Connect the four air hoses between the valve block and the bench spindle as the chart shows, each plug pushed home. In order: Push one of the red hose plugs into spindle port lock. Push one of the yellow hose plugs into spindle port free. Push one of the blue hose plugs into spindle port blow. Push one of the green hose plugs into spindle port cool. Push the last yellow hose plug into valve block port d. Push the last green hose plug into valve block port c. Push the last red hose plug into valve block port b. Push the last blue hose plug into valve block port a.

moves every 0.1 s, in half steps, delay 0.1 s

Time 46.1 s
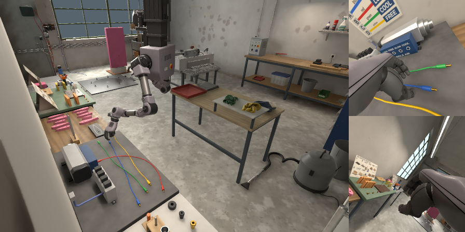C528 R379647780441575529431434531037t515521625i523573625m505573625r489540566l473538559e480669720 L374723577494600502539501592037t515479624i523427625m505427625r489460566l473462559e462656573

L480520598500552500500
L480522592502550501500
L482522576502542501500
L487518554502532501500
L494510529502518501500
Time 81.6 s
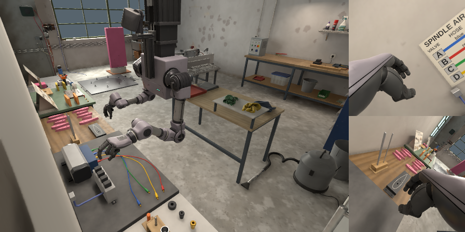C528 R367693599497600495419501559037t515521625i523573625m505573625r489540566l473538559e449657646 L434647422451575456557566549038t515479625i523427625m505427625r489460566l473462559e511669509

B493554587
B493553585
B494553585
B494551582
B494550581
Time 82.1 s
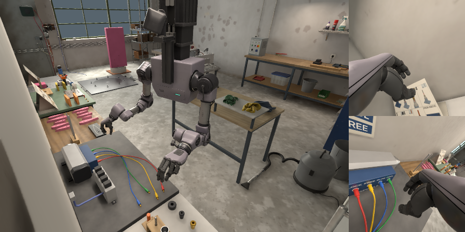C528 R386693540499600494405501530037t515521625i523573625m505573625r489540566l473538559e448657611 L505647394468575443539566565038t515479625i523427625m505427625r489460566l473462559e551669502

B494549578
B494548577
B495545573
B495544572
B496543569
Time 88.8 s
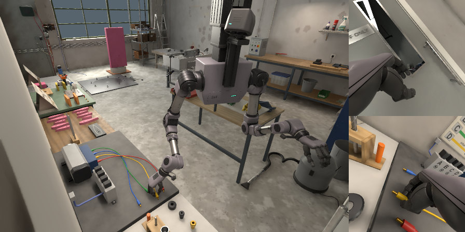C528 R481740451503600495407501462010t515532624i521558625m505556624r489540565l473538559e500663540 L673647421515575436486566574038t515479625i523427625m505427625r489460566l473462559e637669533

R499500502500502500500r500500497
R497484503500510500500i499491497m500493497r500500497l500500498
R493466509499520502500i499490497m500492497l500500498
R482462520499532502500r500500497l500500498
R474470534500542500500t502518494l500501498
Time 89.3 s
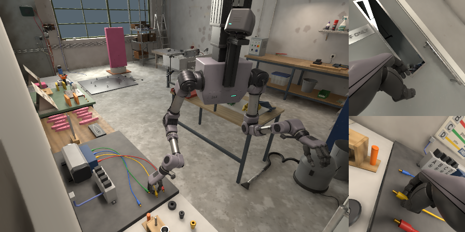C528 R480735453502600494404500472009t515534624i521558626m505556625r489540561l473538555e500663541 L673647421515575436486566574038t515479625i523427625m505427625r489460566l473462559e637669533

R468480541500546500500
R466482540502548501500i499489496m500491496r500501497l500501498
R466482540502550501500
R466482538502548501500
R472486534500540500500r500501499l500501499
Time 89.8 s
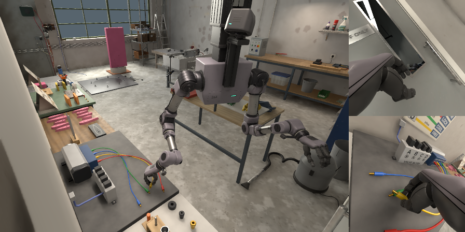C528 R471730463499600494401500515008t515534624i521558626m505555625r488541557l473539552e494660542 L673647421515575436486566574038t515479625i523427625m505427625r489460566l473462559e637669533

R478490525500530500500
R488494511502516501500
R497498503
hold
hold
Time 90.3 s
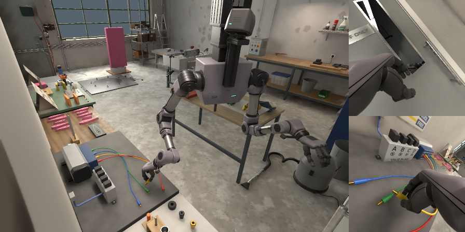C528 R468728468498600494406500533008t515534624i521558626m505555625r488542556l472540552e489658541 L673647421515575436486566574038t515479625i523427625m505427625r489460566l473462559e637669533

R474500509500508500500
R446502522500516500500
R420500531500522500500
R410500537500526500500
R406500538500528500500
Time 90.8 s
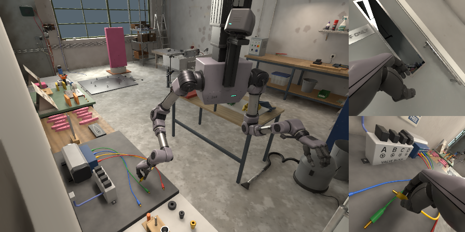C528 R455728473497600494411500545008t515534624i521558626m505555625r488542556l472540552e479652541 L673647421515575436486566574038t515479625i523427625m505427625r489460566l473462559e637669533

R406502538501528498500
R405502540502528499500
R405500540502528501500
R405500540500528500500
R406500538500526500500
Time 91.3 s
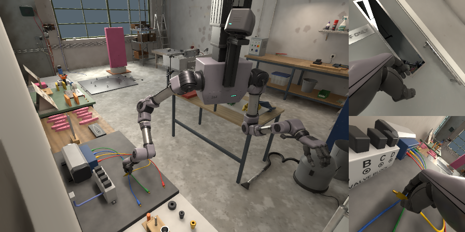C528 R430729484496600495425500567008t515534624i521558626m505555625r488542556l472540552e458635537 L673647421515575436486566574038t515479625i523427625m505427625r489460566l473462559e637669533

R413500529502520501500
R424502520500514500500
R435502509500508500500
R449502502
R471500498
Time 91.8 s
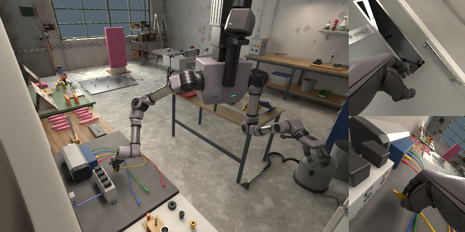C528 R409729490496600496436501577008t515534624i521558626m505555625r488542556l472540552e451627531 L673647421515575436486566574038t515479625i523427625m505427625r489460566l473462559e637669533

R492500500
hold
hold
R490500493502496499500
R482500484505490497500
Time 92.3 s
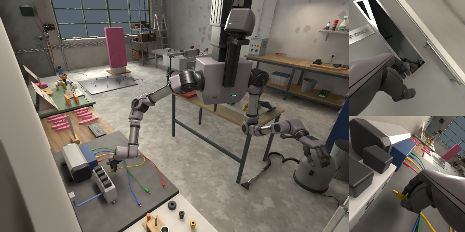C528 R407729490496600496435500576008t515534624i521558626m505555625r488542556l472540552e451627529 L673647421515575436486566574038t515479625i523427625m505427625r489460566l473462559e637669533

R480498482
R484500485
R484500489500498500500
R488500490
R491500493
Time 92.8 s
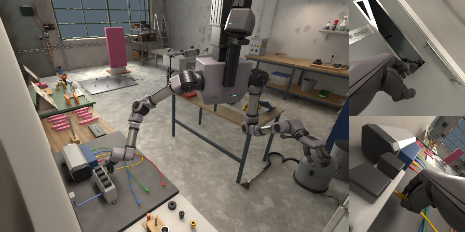C528 R402729486498600498432500573008t515534624i521558626m505555625r488542556l472540552e453631526 L673647421515575436486566574038t515479625i523427625m505427625r489460566l473462559e637669533

hold
R500500500
hold
Rt502522492i499487495m500490495r500501500l500501499
R495498495t503527489i499484494m500487493
R491496489
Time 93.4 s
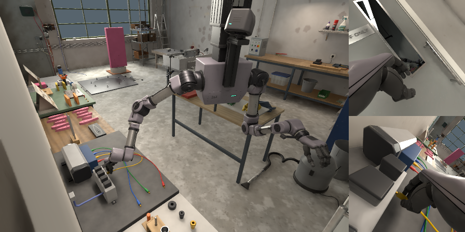C528 R401729486497600498432500573008t515534624i521558626m505555625r488542556l472540551e453631525 L673647421515575436486566574038t515479625i523427625m505427625r489460566l473462559e637669533

R487496486498500501500t503528488
R486494484m500487493
R487494480498498501500
R490494478
R489492474
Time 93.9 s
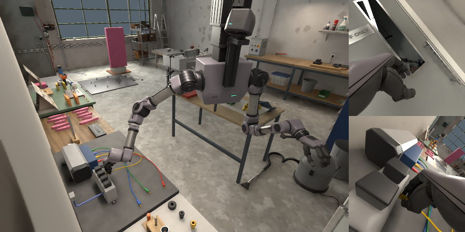C528 R400729484498600498432500573007t514534624i521558626m505555625r488543556l472541551e454632523 L673647421515575436486566574038t515479625i523427625m505427625r489460566l473462559e637669533

R487490471496498501500
R485490471i499483493m500486493
R485490471495496503500
R489492474
R491492473
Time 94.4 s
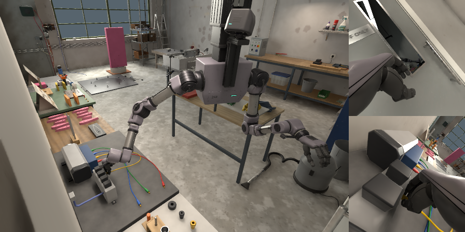C528 R399729483498600497432500573007t514535624i521559626m505555625r488543556l472541551e454633522 L673647422515576436486566574038t515479625i523427625m505427625r489460566l473462559e637669533

hold
hold
R494496486498498501500
R497500495499500502500
R503502503500500500500
R509504507
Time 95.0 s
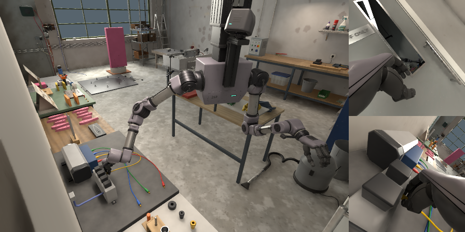C528 R399729483497600498432500573007t514535624i521559626m505555625r488543556l472541551e454633522 L673647421515575436486566574038t515479625i523427625m505427625r489460566l473462559e637669533

R509506507
R509506507501502498500
hold
hold
R502502501500500500500t503527489
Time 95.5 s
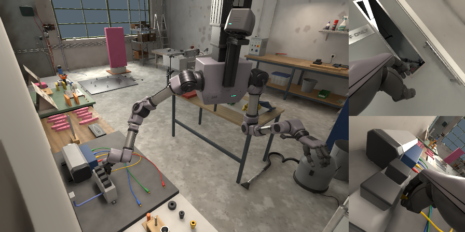C528 R399729483497600498432500574007t515535624i521559626m505555625r488543556l472541551e454633523 L672647421515575436485566574038t515479625i523427625m505427625r489460566l473462559e637669533

R499500498t502518493i499490496m500493495r500499502l500499502
Rt501500499i500504499m500507499r500499505l500499504
R502494501t500488501i501513500m500517500r500498509l501497506
R514476508497492503500t500485500i501514499m500518500r500498507l500499505
R532462513496482505500t500486501i501512500r500499505l500499504
